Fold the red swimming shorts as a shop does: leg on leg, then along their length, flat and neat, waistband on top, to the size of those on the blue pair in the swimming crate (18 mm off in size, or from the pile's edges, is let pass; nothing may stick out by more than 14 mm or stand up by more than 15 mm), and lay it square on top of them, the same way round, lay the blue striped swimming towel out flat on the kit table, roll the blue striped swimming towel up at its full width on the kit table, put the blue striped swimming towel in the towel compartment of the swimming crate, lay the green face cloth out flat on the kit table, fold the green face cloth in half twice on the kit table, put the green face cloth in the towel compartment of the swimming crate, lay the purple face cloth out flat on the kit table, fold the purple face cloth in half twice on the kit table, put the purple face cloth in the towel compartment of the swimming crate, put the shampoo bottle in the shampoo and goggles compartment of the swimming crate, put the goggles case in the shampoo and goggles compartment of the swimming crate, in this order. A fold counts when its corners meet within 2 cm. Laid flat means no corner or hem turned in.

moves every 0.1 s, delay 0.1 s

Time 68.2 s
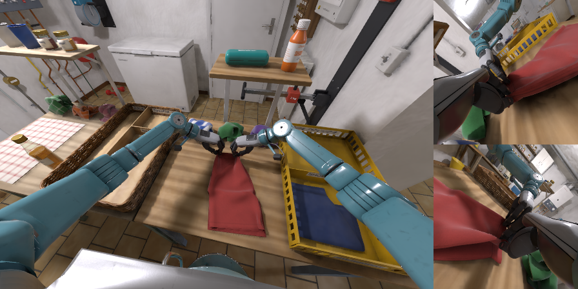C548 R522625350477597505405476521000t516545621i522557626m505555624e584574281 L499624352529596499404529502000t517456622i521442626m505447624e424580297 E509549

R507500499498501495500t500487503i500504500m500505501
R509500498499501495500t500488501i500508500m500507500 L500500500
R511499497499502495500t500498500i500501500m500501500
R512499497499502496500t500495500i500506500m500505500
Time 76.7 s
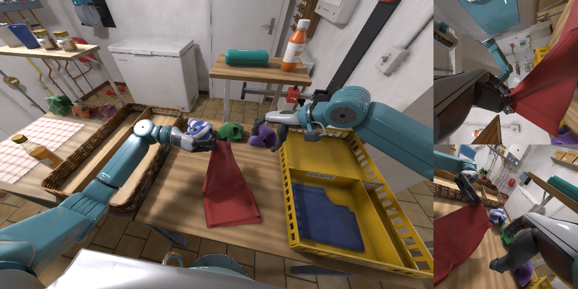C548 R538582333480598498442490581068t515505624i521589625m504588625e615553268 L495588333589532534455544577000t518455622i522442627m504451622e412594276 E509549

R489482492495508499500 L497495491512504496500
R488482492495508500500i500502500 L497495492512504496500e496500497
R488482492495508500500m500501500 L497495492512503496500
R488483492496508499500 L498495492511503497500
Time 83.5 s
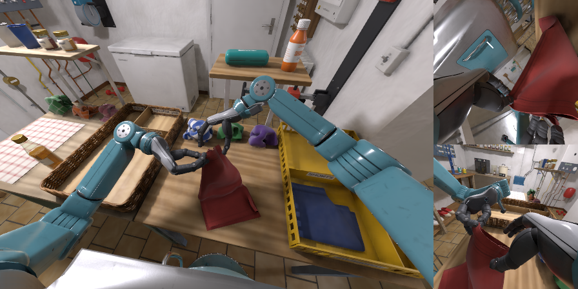C548 R495585327479584450408500539068t515506625i521589626m504589625e575559291 L489577311597504522478496597000t519454622i522441627m504452622e406595268 E509549

R498512493t501500500i500499500m500499500
R499511493t500501500
R499507495t499500500
hold
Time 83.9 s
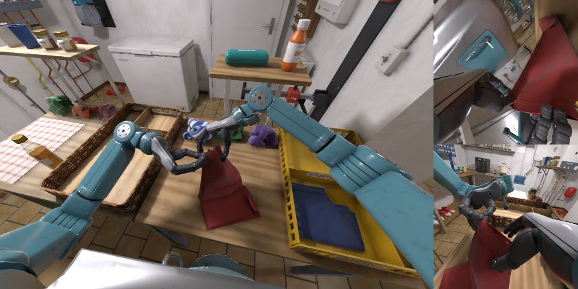C548 R494590324479584450408500539067t515506625i521588625m504588625e576562290 L489577311597504522478496597000t519454622i522441627m504452622e406595268 E509549

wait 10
R501500500t500504500i500496500m500495500
R503500500t500507500i500493500m500492500
R503500500
R503500499t501509500i500495500m500497500
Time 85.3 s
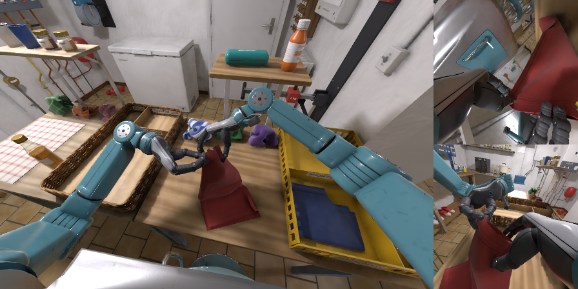C548 R495590324479584450408500539060t515509625i521584625m504584625e577562289 L489577311597503522478496597000t519454622i522441627m504452622e406595268 E509549

R503500499t501500500i500499500m500498500
Rt500504500i500494500m500493500
R501500500t500508500i500489500m500488500
R501500500t500511500i500488500m500488500
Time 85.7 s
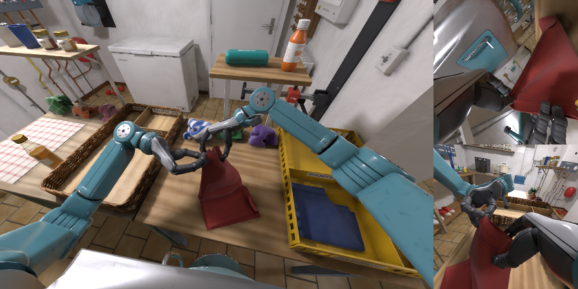C548 R496590323479584450408500539050t515514625i521579626m504579626e578562289 L489577311597504522478496597000t519454622i522441627m504452622e406595268 E509549

Rt500511500i500487500m500487500
R501500500t500504500i500494500m500494500
Rt500504500i500494500m500494500
Rt500505500i500494500m500494500
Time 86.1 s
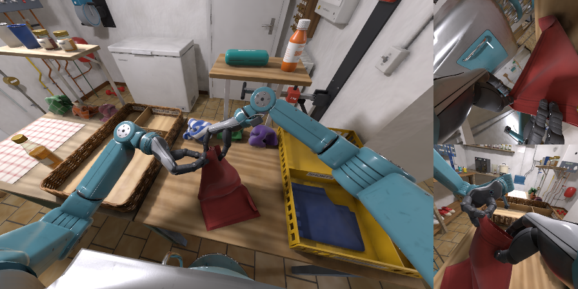C548 R496590323479584450408500539024t515525625i521565626m504564626e578562289 L489577311597504522478496597000t519454622i522441627m504452622e406595268 E509549

Rt500506500i500494500
Rt500506500i500493500m500494500
Rt500506500i500493500m500494500
Rt500506499i500493499m500494499
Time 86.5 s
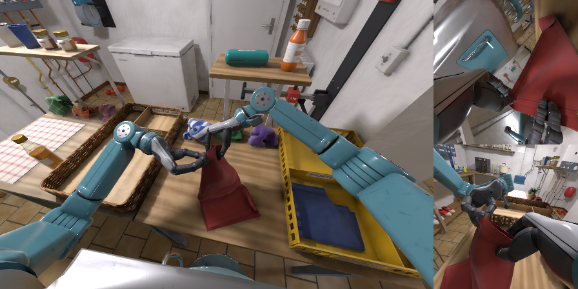C548 R496590323479584450408500539012t516531625i521558626m504558626e578562289 L489577311597504522478496597000t519454622i522441627m504452622e406595268 E509549

Rt500507499i500493499m500494499
Rt500506500i500494499m500494500
Rt500506500i500494499m500495500
Rt501513496i499491497m500496498
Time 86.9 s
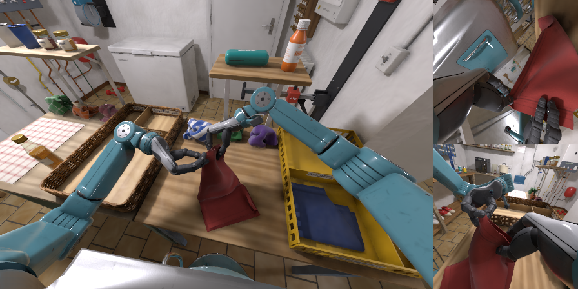C548 R496590323479584450408500539003t515534625i521552626m504551626e578562289 L489577311597504522478496597000t519454622i522441627m504452622e406595268 E509549

Rt503531488i498480491m501489494
Rt505543477i496471484m501484491
Rt506545474i496470482m501484490
hold
Rt505545475i495471483
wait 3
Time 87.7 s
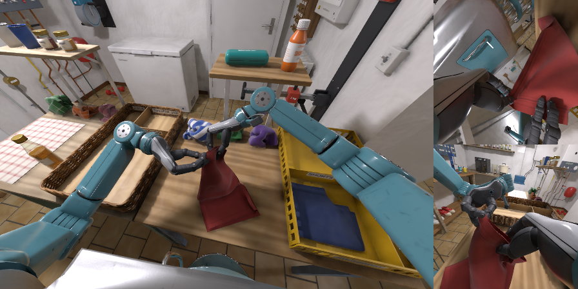C548 R496590323479584450408500539000t516535625i522550626m504550626e578562289 L489577311597504522478496597000t519454622i522441627m504452622e406595268 E509549

Rt504542478i495472485m501485492 Lt502468480
Rt503537482i496475487m501487493 Lt500478488i498524489m501502498
Rt503534485i496478489m501488494 L499500500t498498498i499509496m500494502
Rt502532486i497480490m501489494 Lt497510502i500500498m500490503
Rt502530488i497481491m502490495 Lt497512503m500489504
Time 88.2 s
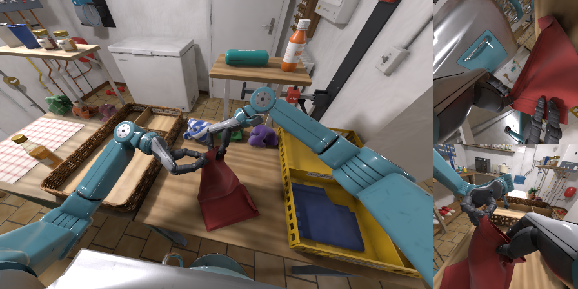C548 R496590323479584450408500539000t516535625i522550626m503548626e578562289 L489577311597503522478495597000t518455622i521440626m504450622e406595268 E509549

Rt502528488i497481491m502492495 Lt496512502i500500499m500490503
Rt501527489i497481491 Lm500496501
Ri497481492 Lt499501500m500500499
Rt500526490i497482492m498492496 Lt500502500i500496500m500498499
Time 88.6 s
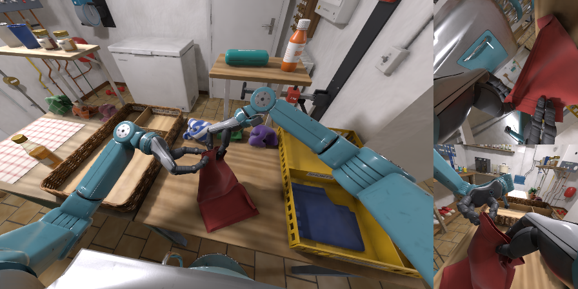C548 R496590323479584450408500539000t517535625i522551626m507549626e578562289 L489577311597503522478495597013t515468624i521440625m504439626e406595268 E509549

Lt500503500i500494500m500496500
L499500499t500503500m500497500
L498500499t500507500i500491500m500493500
Rt501525491 L496500499t501503500i500495500m500497500
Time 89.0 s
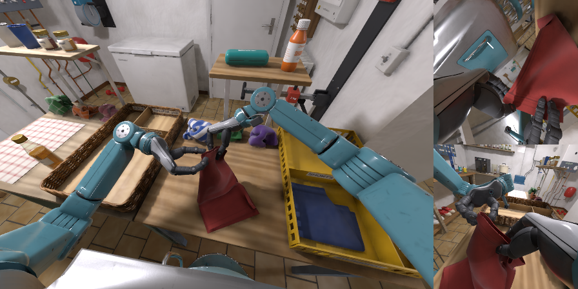C548 R496590323479584450408500539000t516535625i521550626m503548626e578562289 L488577311597503522478496597022t515472625i521433625m504435625e405595267 E509549

L492499498t501507500i500491500m500494500
L487499496t500503500i500495500m500498500
L482499494t500505500i500492500m500495500
L478499493m500497500
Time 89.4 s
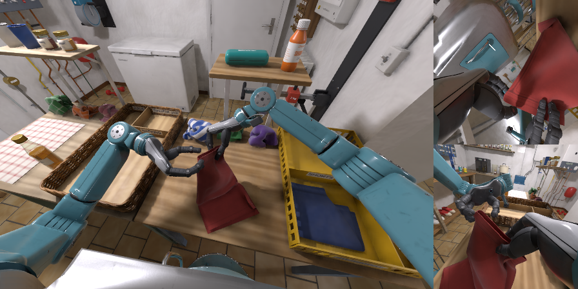C548 R496590323479584450408500539000t517535626i521551626m503548626e578562289 L484577310597504523477495597032t515477625i522428625m504430625e403594266 E509549

L476498494t500505500i499491500m500495500e483493489
R503502502501501499500m501494496 L477497495498499500500t500503500i499491500m500497500
R505501502503505498500 L481497496493495502500
R506500502505510497500t495522491 L484497497488492503500i498492500
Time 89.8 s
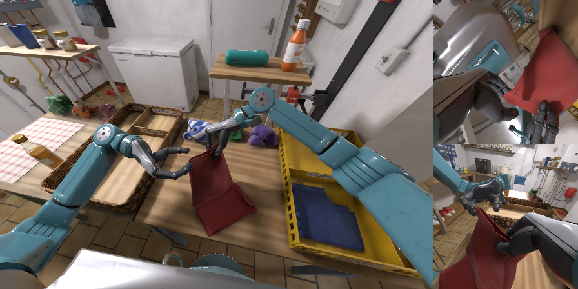C548 R495589322478584450408500539000t524538625i522554627m504545624e578562289 L476578310596505526474497597040t515481625i522426625m504425625e398592261 E509549

R508498502505512497500 L485497498486490504500
R509496502505512497500 L485497499485489504500
R509493502506512496500m501497499 L486497499485489504500
R507489499505511497500 L487498502485489504500i499499499
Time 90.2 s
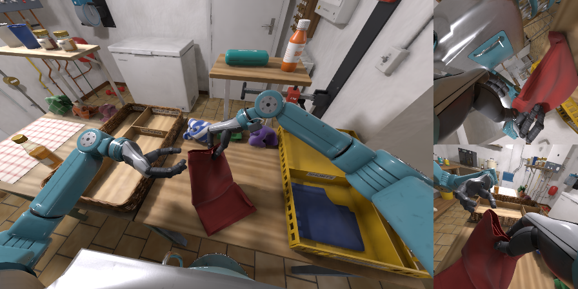C548 R497588322475588461416500554000t525539625i521554627m504544623e584562287 L471577310590516540458513590044t515481625i520420625m504425625e392590255 E509549

R504486496505511497500 L491499504485489504500i501505500
R504484496505511497500 L492499506485488504500i501506500e485488491
R504483496505511498500 L493499506486487505500
R504483495505511498500 L494499505486488505500
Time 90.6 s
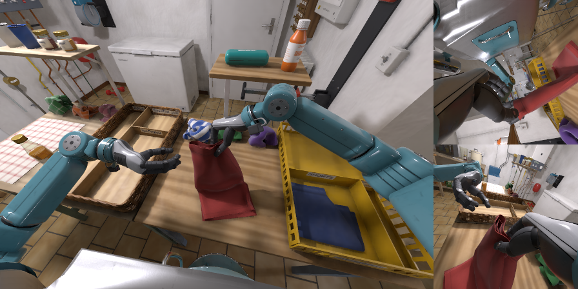C548 R499582321473592472426499567000t525539625i521554627m504544624e591559286 L466577312581532549442528577042t515481624i521424625m504425625e386586249 E509549

R504482495505511497500 L494499505486488504500
R504483495505511497500 L494499506486488504500
R504483496505511497500 L494499506486488505500
R504484496505511497500 L494498506487487505500
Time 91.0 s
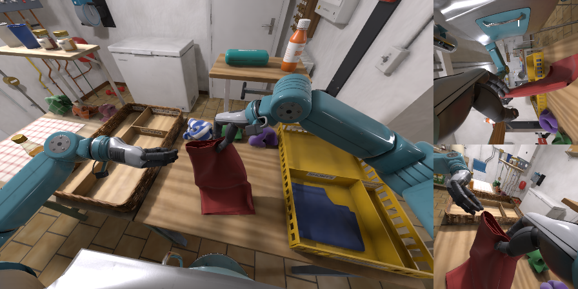C548 R500574320473595483438496578000t524539625i521554627m504544624e594554286 L463577315569548554428538558041t515481625i521425625m504425625e380580246 E509549

R504484496506511497500 L494499505487487504500
R504485496505511497500e501486503 L494499505486488504500
R504486496505510497500 L494499505486488504500
R504487496504510496500 L495498505486488505500e484468505
